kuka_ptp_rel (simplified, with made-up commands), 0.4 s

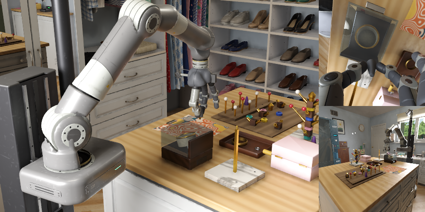R joints -59 36 25 83 -39 77 -24, 215 597 217, 2 -1 -100, 1 100 -1, 17, tips 0 -22 175, 30 94 176, 0 19 178, -30 94 176. Torso joints 850. Base. Camera 865 -888 823, -46 82 -34, 88 48 -2

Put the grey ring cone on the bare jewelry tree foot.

PTP_REL {A1 0.30, A2 0.30, A3 -3.71, A4 -0.08, A5 2.14, A6 -1.86, A7 13.38}
GRIP(2.4)
